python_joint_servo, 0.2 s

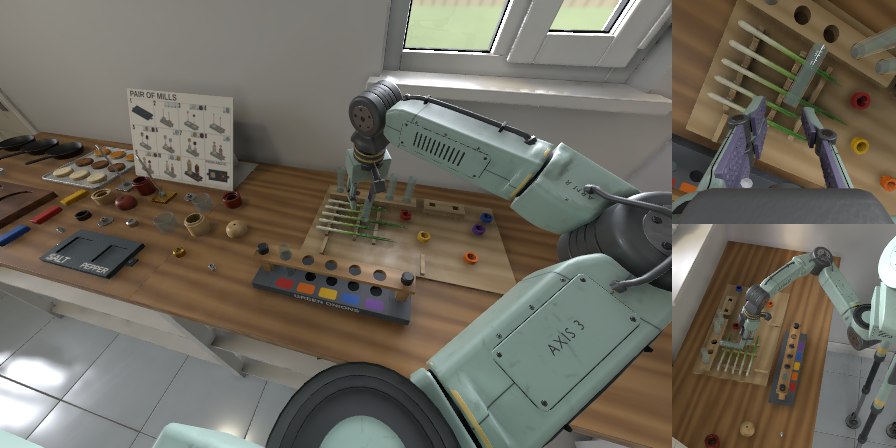R joints 52 109 -75 112 102 -87 35, 708 73 125, 24 6 -97, 46 -88 6, 40. Torso joints 618. Base. Camera 234 20 500, 68 18 -71, 25 -97 0
arm.servo_j([0.910, 1.899, -1.310, 1.953, 1.780, -1.514, 0.613])
arm.gripper.move(0.040)
torso.move(0.618)
base.move(0.000, 0.000, 0.000)

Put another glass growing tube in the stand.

arm.servo_j([0.935, 1.867, -1.315, 2.039, 1.670, -1.501, 0.987])
